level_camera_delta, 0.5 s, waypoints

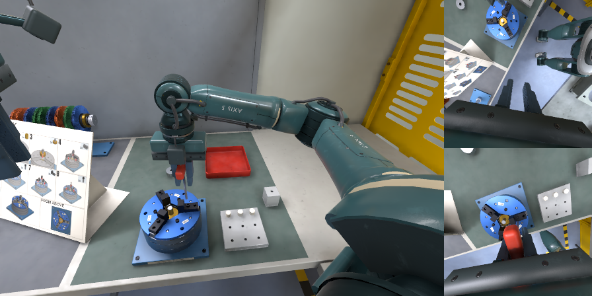R -91 338 357, -1 100 -4, 100 1 0, 17. L -247 146 187, 0 100 0, 37 0 -93, 22. Base. Head -37 34. Camera 526, 0 57 82, 100 0 0

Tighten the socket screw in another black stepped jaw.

R490487493502427503483 L500501500 B500500500
